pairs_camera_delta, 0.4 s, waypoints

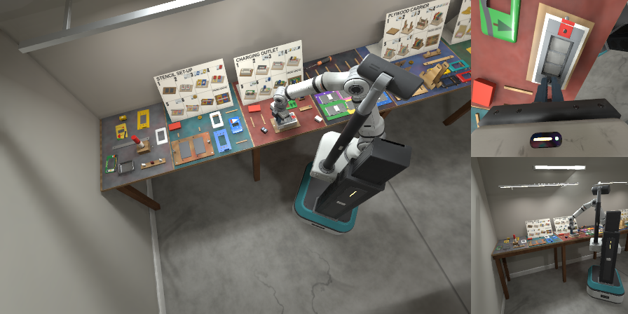R 258 -222 1391, 10 43 90, 59 70 -40, 8. Base. Camera 1226, -9 -43 -90

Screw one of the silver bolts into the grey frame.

position x=+0 y=+0 z=+0 rotation rx=+4.7 ry=+20.2 rz=+42.9 grip=+14 | base forward=+0 left=+0 turn_left=+0.0
